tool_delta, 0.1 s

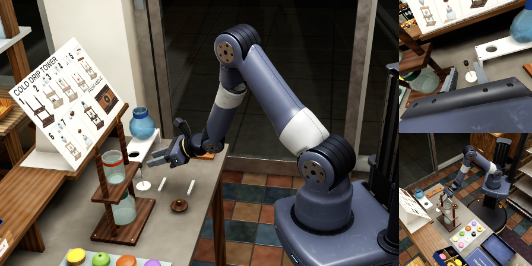R -208 911 1311, -88 42 22, 24 0 97, 40. Base. Camera 1031, -3 53 85, 100 7 0

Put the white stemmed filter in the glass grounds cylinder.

R498500526 B500500500
